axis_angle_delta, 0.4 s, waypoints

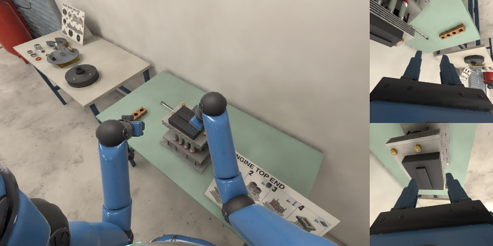R 547 36 356, 36 20 -91, -82 52 -21, 60. L 488 274 366, 66 9 -74, -15 99 0, 40. Base. Camera 105 13 924, 61 10 -79, 17 -99 0

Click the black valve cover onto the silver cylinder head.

done
